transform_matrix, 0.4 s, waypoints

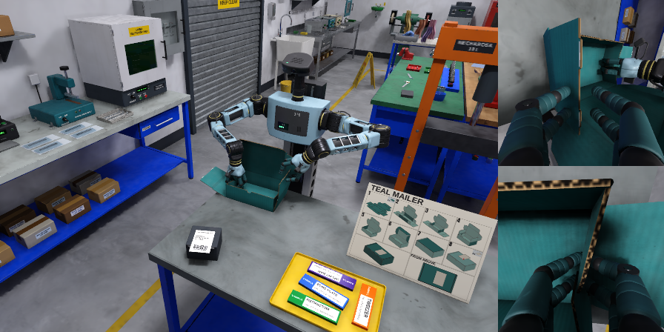R 501 -107 16, 1 6 -100, 6 -100 -6, 0, tips 19 -4 130, 19 9 127, -19 5 125, -19 -9 129. L 461 139 156, 4 -64 -77, 5 -77 64, 28, tips 19 22 131, 19 -23 131, -19 -23 131, -19 22 131. Base. Camera 1651 610 950, -75 -42 -51, -50 86 2
right matrix: 0.998 0.065 0.011 0.501 0.064 -0.996 0.061 -0.107 0.014 -0.060 -0.998 0.016; gripper: 0.000; thumb: 0.019 -0.004 0.130; index: 0.019 0.009 0.127; middle: -0.019 0.005 0.125; ring: -0.019 -0.009 0.129
left matrix: 0.998 0.053 0.040 0.461 0.066 -0.769 -0.635 0.139 -0.003 0.636 -0.771 0.156; gripper: 0.028; thumb: 0.019 0.022 0.131; index: 0.019 -0.023 0.131; middle: -0.019 -0.023 0.131; ring: -0.019 0.022 0.131
base: 0.000 0.000 0.000

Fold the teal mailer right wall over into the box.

right matrix: 0.998 0.062 0.000 0.501 0.062 -0.997 0.051 -0.108 0.003 -0.051 -0.999 0.005; thumb: 0.018 0.009 0.124; index: 0.019 -0.005 0.120; middle: -0.019 -0.009 0.118; ring: -0.019 0.007 0.120
left matrix: 0.998 0.052 0.042 0.455 0.067 -0.748 -0.661 0.216 -0.004 0.662 -0.750 0.141; index: 0.019 -0.022 0.131; middle: -0.019 -0.022 0.131
